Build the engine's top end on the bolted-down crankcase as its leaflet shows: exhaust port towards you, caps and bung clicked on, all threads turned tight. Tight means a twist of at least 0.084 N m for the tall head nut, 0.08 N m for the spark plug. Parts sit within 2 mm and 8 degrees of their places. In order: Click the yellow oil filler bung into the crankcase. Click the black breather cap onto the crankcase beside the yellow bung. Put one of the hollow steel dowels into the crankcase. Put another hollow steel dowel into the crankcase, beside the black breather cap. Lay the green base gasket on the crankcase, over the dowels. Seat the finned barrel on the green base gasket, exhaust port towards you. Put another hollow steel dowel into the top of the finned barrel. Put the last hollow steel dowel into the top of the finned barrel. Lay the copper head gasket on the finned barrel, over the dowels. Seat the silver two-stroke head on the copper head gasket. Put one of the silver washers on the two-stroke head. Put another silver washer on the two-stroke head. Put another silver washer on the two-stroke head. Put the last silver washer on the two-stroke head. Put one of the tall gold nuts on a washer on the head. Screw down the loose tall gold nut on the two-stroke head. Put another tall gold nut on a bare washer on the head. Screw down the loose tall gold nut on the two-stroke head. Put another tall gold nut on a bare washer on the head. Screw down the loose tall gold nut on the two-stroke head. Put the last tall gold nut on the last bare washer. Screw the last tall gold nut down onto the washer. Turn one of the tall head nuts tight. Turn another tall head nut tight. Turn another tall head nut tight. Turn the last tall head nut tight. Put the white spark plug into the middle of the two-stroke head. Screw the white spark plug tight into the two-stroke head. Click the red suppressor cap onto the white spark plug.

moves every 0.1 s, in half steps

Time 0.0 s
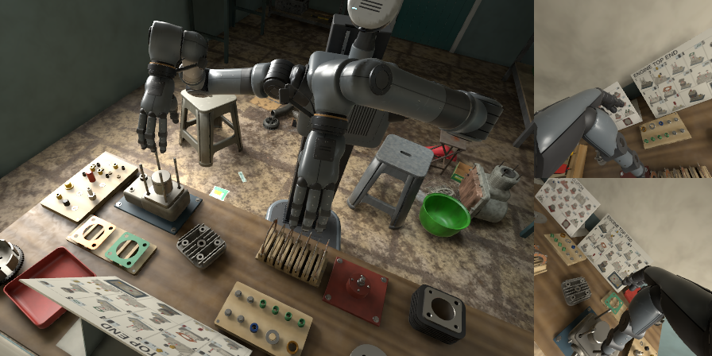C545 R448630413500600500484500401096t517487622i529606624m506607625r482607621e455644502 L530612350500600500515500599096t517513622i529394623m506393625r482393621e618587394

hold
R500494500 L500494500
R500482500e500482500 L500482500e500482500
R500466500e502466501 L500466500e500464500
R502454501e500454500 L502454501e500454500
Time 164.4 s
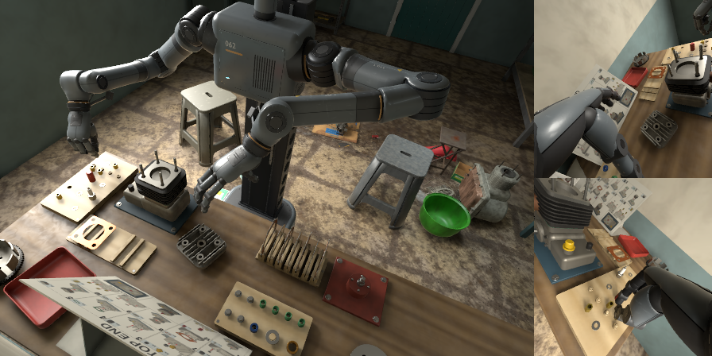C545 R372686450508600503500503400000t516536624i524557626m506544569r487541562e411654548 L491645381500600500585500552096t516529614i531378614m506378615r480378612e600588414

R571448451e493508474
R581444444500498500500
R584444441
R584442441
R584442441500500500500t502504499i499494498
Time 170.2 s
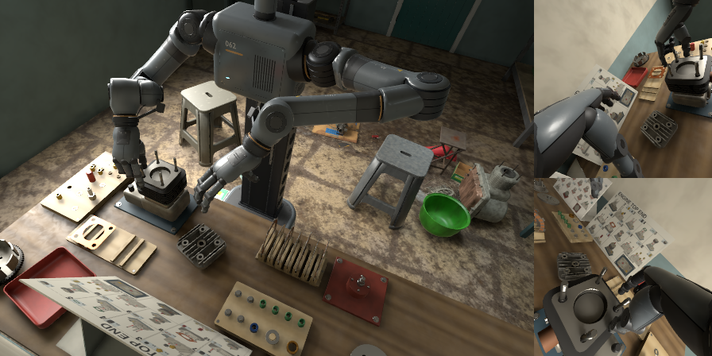C545 R425667411507600503500503400041t517508626i527588628m506544575r487540566e403656513 L491645381500600500585500552096t516529614i531378614m506378615r480378612e600588414

hold
hold
hold
hold
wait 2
R499486502t500511502i499491501
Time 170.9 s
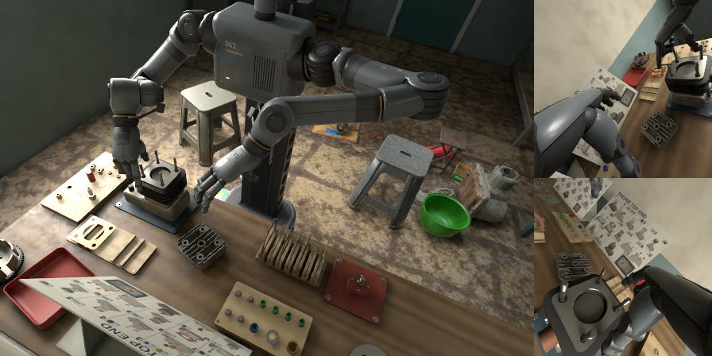C545 R425667411507600503500503400071t517487622i529605624m506544575r487540566e403656513 L491645381500600500585500552096t516529614i531378614m506378615r480378612e600588414

R499472502t500516501i498485501
R498460499t500516497i498485499
R497456497500496500500t500512492i499488492
R492474488499486502500t500512486i499488485
R483502478501476503500t500512487i499489486
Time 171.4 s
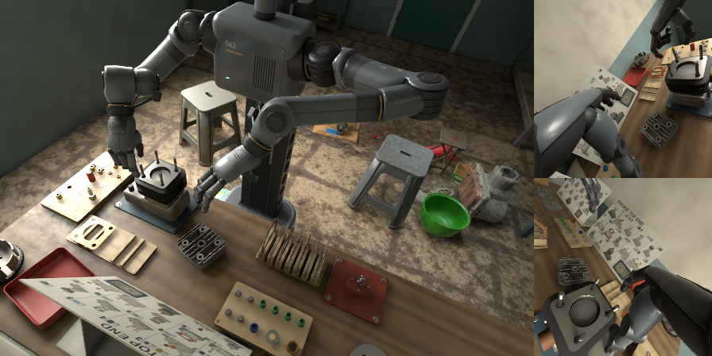C545 R424658410507600503505503400037t517509616i527582617m506544575r487540566e401653508 L491645381500600500585500552096t516529614i531378614m506378615r480378612e600588414

R470532467499462502500t500511492i499490492 L500500500
R461554457499452504500t500504499i500501500
R455568450497444503500t501506498i500493498m500500499r500500499
R452572447497438503500t501501499i500497499m500500501r500500501
R451574446495436502500t500503499i500498499
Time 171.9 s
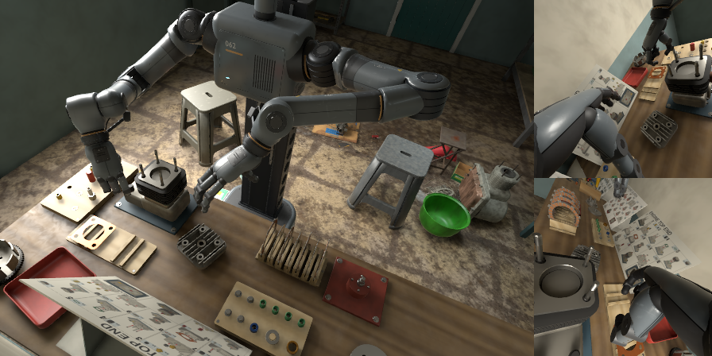C545 R414671400503600505544503410022t517520608i526573609m506544574r487540566e398649500 L491645381500600500585500552096t516529614i531378614m506378615r480378612e600588414

R452574447495438502500i500499500m500500501r500500501
R453570449495442502500t500508498i499490497m500500498r500500498
R458564453495448502500t500499500i500498500m500500499r500500499
R470556467495462502500t501503499i500496499
R482550480497476501500t500498501i500504502m500500501r500500501
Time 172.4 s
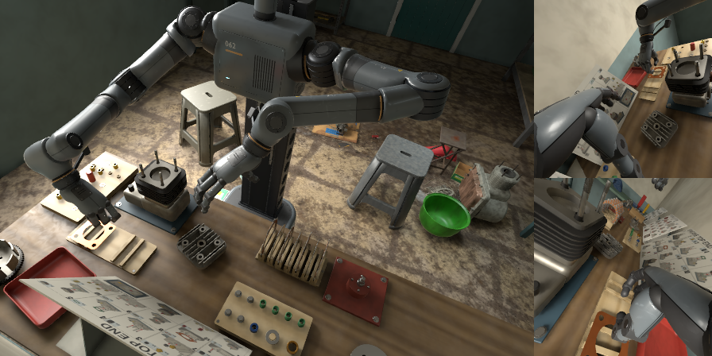C545 R401691385500600501585500448016t517523607i526568608m506544574r487540566e402641479 L491645381500600500585500552096t516529614i531378614m506378615r480378612e600588414

R490540494499490502500
R496530500
R497516501499500502500t500499500i500501500
hold
hold
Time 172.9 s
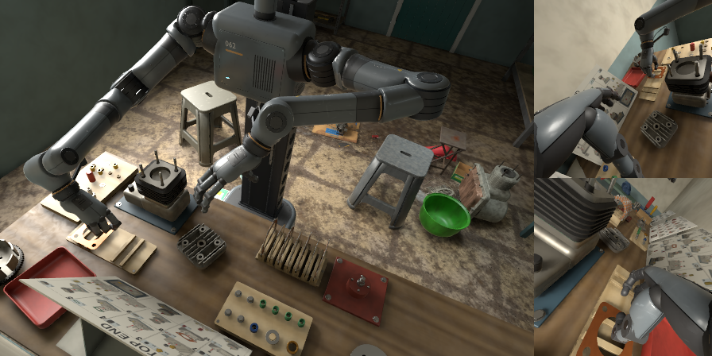C545 R400698385499600501588501452017t517523607i526570609m506544575r487540567e405641475 L491645381500600500585500552096t516529614i531378614m506378615r480378612e600588414

R500500500
R500502500
R500512500498502499500
R498524499
R496530499
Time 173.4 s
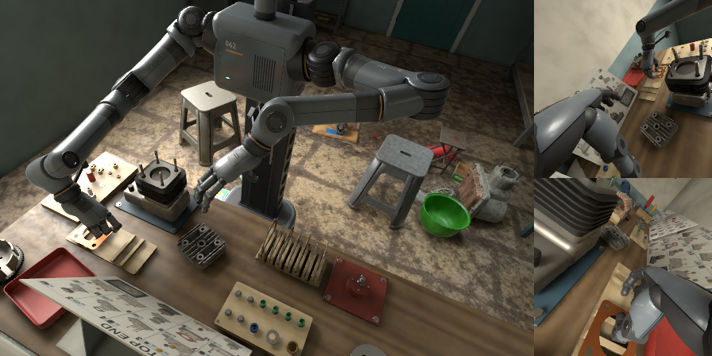C545 R399701385499600500587501451017t517523607i526570609m506544575r487540567e405641475 L491645381500600500585500552096t516529614i531378614m506378615r480378612e600588414

R499530497
R501528498
R503526499
R508514497
R513504494
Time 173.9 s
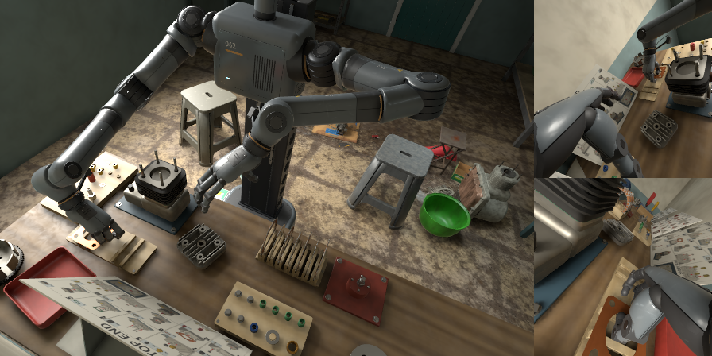C545 R400707384499600500587501451017t517523607i526570609m506544575r487540567e408642473 L491645381500600500585500552096t516529614i531378614m506378615r480378612e600588414

R516502493
R515504495
hold
R503502499
hold
hold
